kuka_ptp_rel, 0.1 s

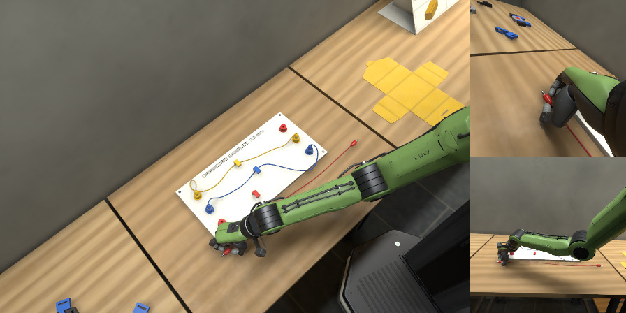R joints 25 14 64 -51 41, 635 -311 -3, 16 17 -97, 79 -62 2, 10, tips 17 29 107, 18 65 108, 6 44 74, -10 40 66. Torso joints 759. Base. Camera 684 17 1104, -16 -48 -86, -91 41 -6

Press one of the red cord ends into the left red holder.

PTP_REL {A1 -0.02, A2 0.00, A3 0.06, A4 -0.03, A5 0.00}
GRIP(9.8)
